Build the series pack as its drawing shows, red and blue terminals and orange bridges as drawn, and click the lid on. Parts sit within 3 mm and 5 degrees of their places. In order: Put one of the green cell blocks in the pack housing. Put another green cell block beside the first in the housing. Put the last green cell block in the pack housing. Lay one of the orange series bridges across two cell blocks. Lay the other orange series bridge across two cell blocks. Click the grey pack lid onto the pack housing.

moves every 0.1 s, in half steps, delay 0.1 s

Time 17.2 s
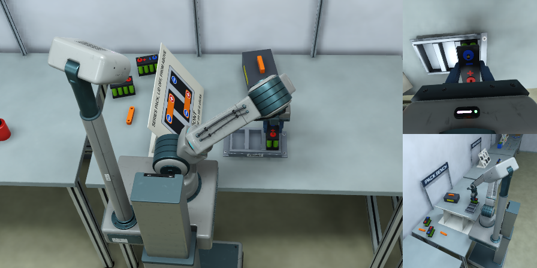C551 R546891565505600496600495495044e534774502

R500498500
R500488500
R499490499
hold
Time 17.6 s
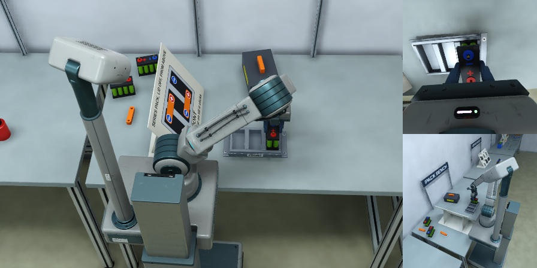C551 R546891565505600496600495496044e534774502

hold
hold
hold
R501498499
R501500499
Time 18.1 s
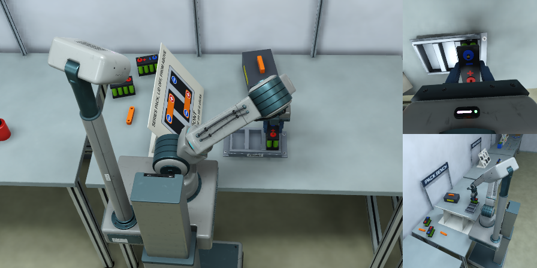C551 R546891565505600496600495496044e534774502

R501502499
R500506500
R500508500
R499508499
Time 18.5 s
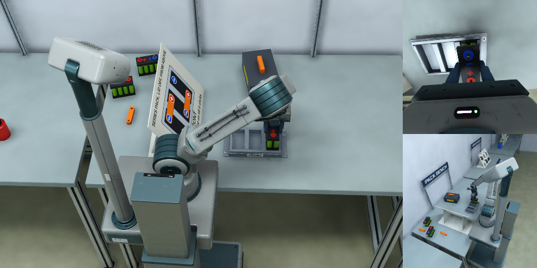C551 R546892565504600496600495495044e534775502

R499506499
R499506499
R500506500
R500506500e510512498
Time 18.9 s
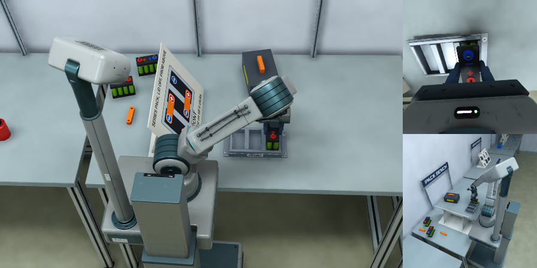C551 R546894565505600496600495495044e535776503

R500506500e512516492
R500506500e512516492
R500506500e508510497
R500504500e504506501
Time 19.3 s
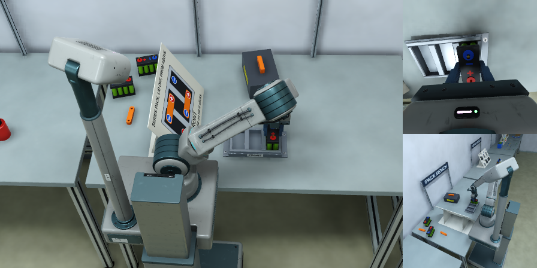C551 R546896565505600496600495496044e538779502

R499506499
R499508499
hold
hold
R499510499
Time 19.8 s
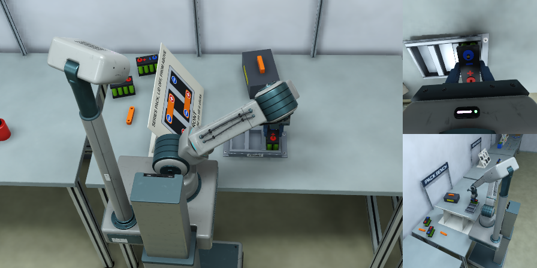C551 R546897565505600496600495496044e538779502

R499512499
R499514499
R499516499
R499518499
R499520499
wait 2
R499508499
R499500499500500500518
R499498499
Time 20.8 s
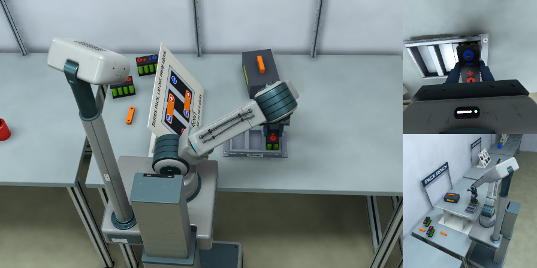C551 R546897565505600496600495495049e538779502

hold
hold
R500498500
R500490500
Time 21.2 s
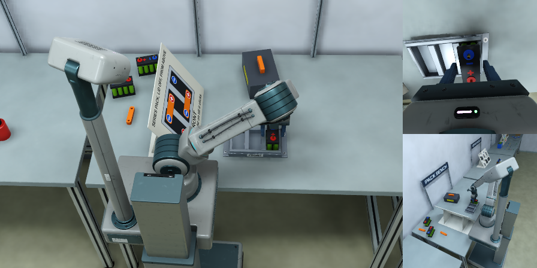C551 R546896565505600496600495496062e538779502

R500478500500500500503
R499458501
R494440503
R490428502499502501500
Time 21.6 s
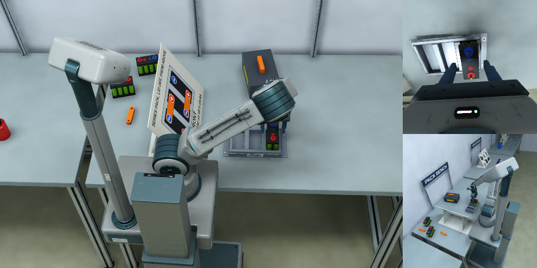C551 R546888565505600496600495495065e534774499

R486420504499504501503
R482416505500508500500
R478416507500510500500
R475416507500510500500
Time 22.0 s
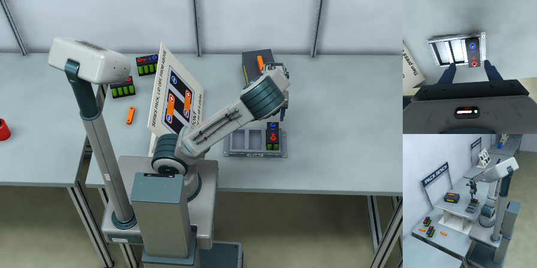C551 R542869566505600496599495490068e525765495

R474418508500510500504e444456493
R469420510500512500500
R465422512499512501500
R461424513499510501500
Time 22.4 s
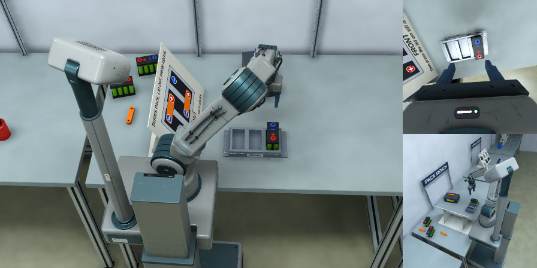C551 R535851568505600495598495482072e513755493

R458426516500510500503
R453428516500512500500
R450430517500512500500
R453438516500510503500
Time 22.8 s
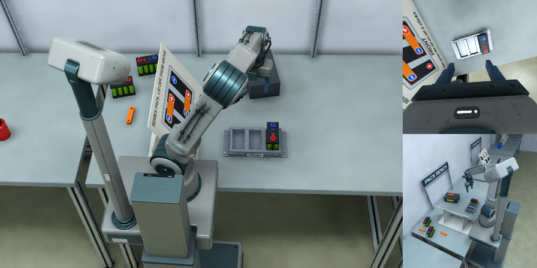C551 R525835572505600495596494473075e500748493

R460450515500508503500
R472466513500504500500
R482480508500502500500
R490492505
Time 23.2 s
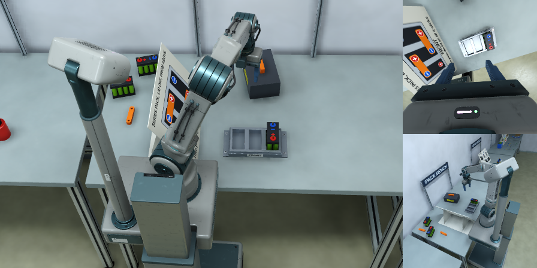C551 R518827575504600495595495470075e493746494

R499498501
hold
hold
hold
R499496501500502500500
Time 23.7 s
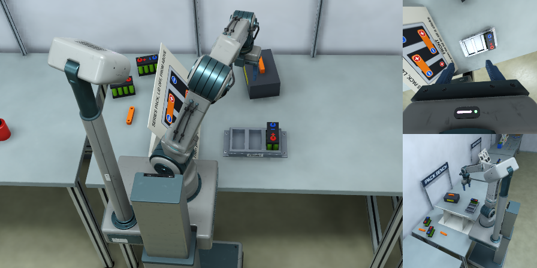C551 R518827575504600495595495470075e493746494

R495486509503506497500
R488474519504508493500
R480462528505512491500e473490506
R472452537508516491500e469490507
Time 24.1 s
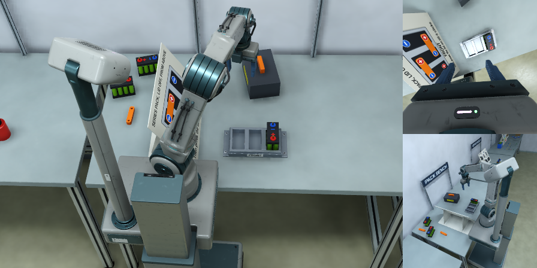C551 R515821579508600497593492463075e489744495

R463444544511518488500e455488511
R449436553514522488500
R432436560514524488500
R420440565515524489500
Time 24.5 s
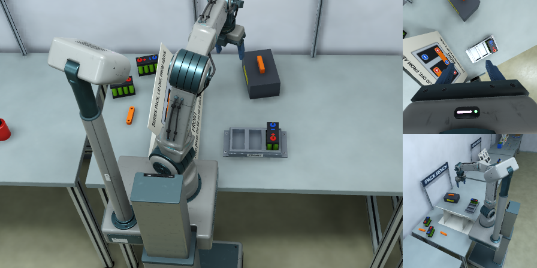C551 R504808590516599505585488448075e477741499

R404448570514524491500e427492536
R390460573514524494500e420494546
R376476574513526495500
R369492573511526499500e430506556
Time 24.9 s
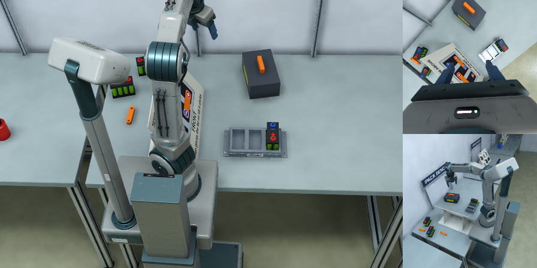C551 R480799605524597511572490432075e461740508

R362508569509524502500e436512561
R361528563506524505500e442516564
R361542558503524511500e448520566
R365552548501522514500e455524567
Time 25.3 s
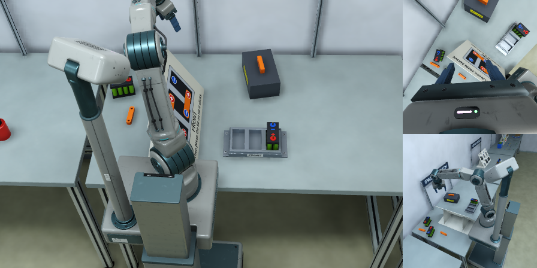C551 R450804619522597510558496419075e448744522

R373560539498522514500e464528567
R381562530495522517500e472530564
R392560524494522519500e479528559
R404556516492522517500e486528554
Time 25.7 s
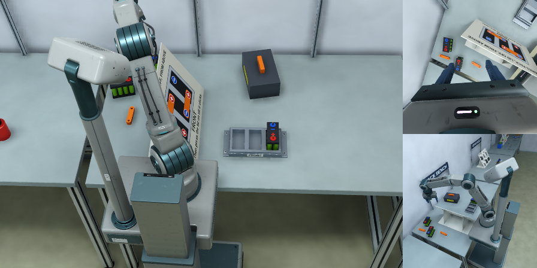C551 R423818627512599504544498410075e441750537

R417550508491520516500e491526549
R431542505492516515500e495524541
R443534503494514513500e497520533
R459524501493512510500e498516526
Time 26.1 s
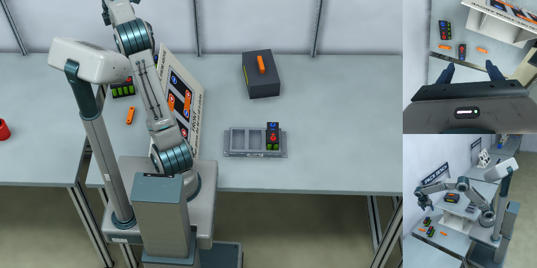C551 R406828628500600496530496405075e439756546

R473516500496508507500e501510517
R486508501499504504500e500504508
hold
hold
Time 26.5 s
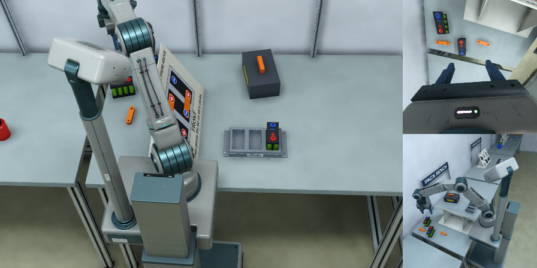C551 R404829628498600494528495404075e439757549

hold
R497508503
R492522509
R485542519500502500500
R481558526500504500500
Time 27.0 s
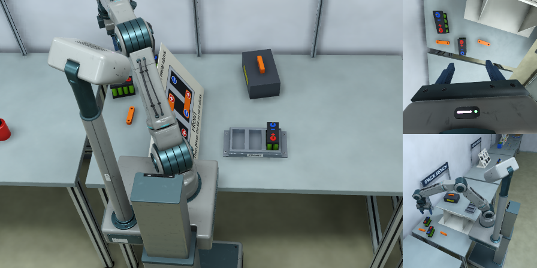C551 R402833630498600494528495404075e437759551

R482576529500504500500
R483590528500504500500
R484596523500504500500
R487598518500504500500
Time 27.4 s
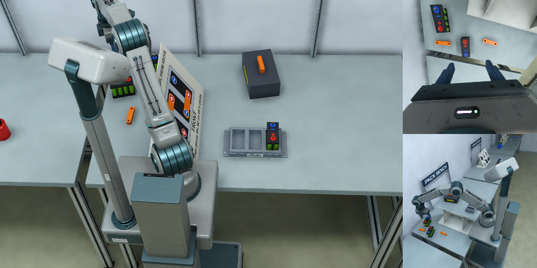C551 R398850636498600494525495403075e432768560

R491598513501504501500
R495596512501504501500
R499588507500504500500
R500578503500504500500
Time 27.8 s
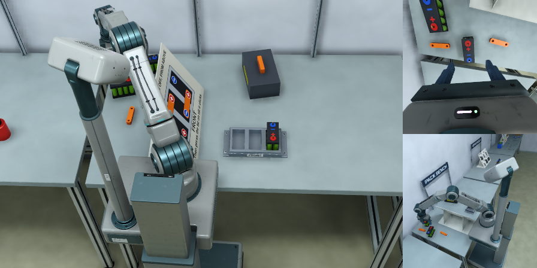C551 R397872639497600494522495403075e429777567

R501554501
R500532500
R500512500
R501504499500502500500
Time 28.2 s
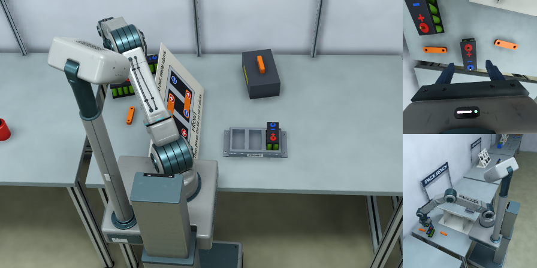C551 R397882639497600494520495402075e427781569

hold
hold
R500504500
R500510500500498500494
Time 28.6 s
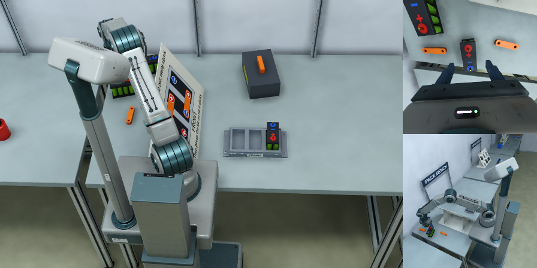C551 R397882639497600494519495402075e427781569

R500522500
R499532501500500500492
R499542501500500500500
R500546500500498500497
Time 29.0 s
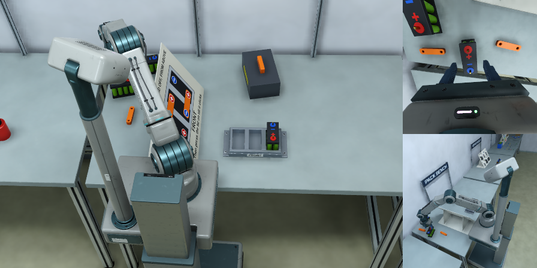C551 R397889639497600494520495402063e426784572

R500544500
R500536500
R499526501
R500516500
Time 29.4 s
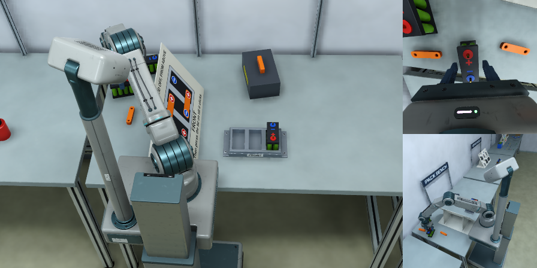C551 R396897639497600494521495402060e425789574

R500508500
hold
hold
R500498500500500500470
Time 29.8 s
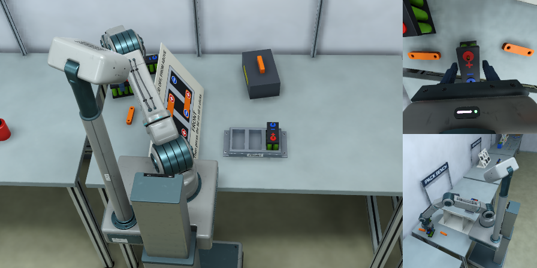C551 R396899639497600494521495402060e425790574

hold
hold
hold
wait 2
R500490500
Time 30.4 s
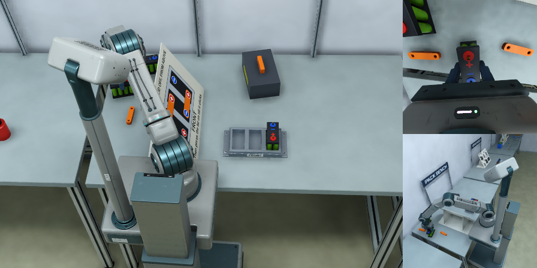C551 R396898639498600494521494402044e425790574

R500476500
R500448500
R501426499
R501406499
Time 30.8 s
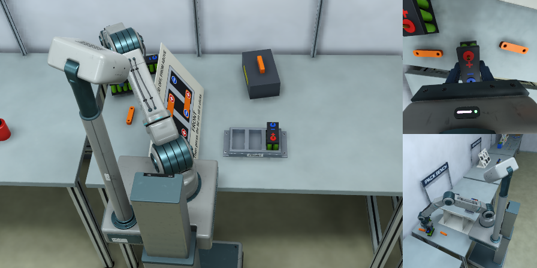C551 R396889639498600494521495402044e426784571

R500398497
R503396497500498500500
R506396497500496500500e523458475
R507396495500490500500
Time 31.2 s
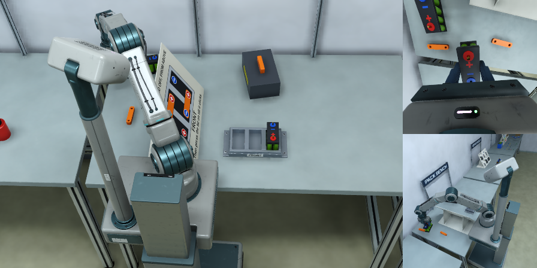C551 R397867639498600494522495403044e430774565

R508398494500482500500
R509398490500480500500
R511400485500480500500
R516400482501478501500
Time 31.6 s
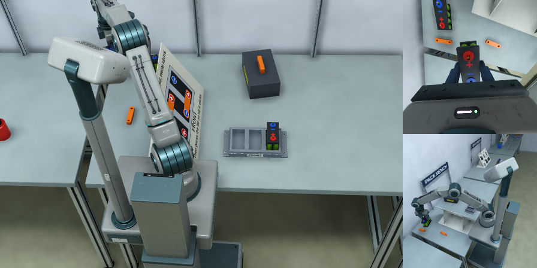C551 R399845637498600494536495407044e434766559

R520402478500478500500
R531410469500480500500
R543420461500480500500
R560436452500480500500
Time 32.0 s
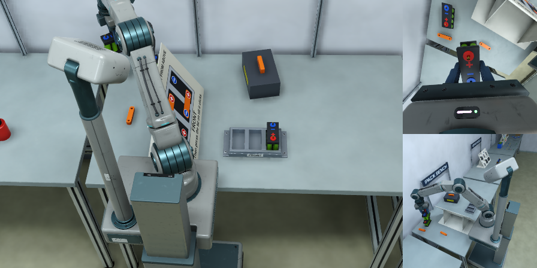C551 R405826630499600494550495414044e441757550

R571450448500478500500
R578464447500478500500
R581472447499480499500
R582478445499480499500
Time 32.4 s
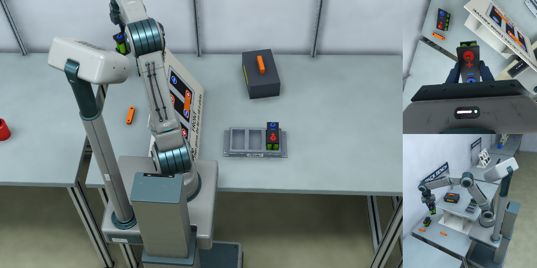C551 R424817617501600494565495424044e450748536

R584484446500480500500
R584490444500480500500
R584494444499478499500
R585498445499478499500
